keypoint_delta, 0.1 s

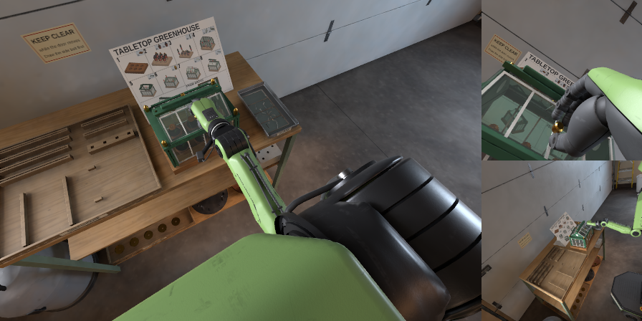R -140 551 471, -33 78 53, -39 -62 68, 19, tips 15 30 124, 24 63 126, 6 63 125, -10 39 62. Base. Camera 756, 0 87 49, 100 0 0

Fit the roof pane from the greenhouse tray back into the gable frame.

R500500500502503497498497503t500499500i499503500m500502500r500501502 B500500500
